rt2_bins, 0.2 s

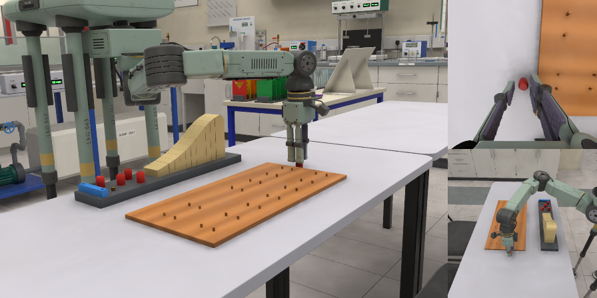R 697 142 787, 1 0 -100, -1 -100 0, 29. Base. Camera 1323 -924 1081, -63 75 -22, 77 64 -4

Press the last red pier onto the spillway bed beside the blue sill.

0 129 128 120 127 129 128 240 128 128 128
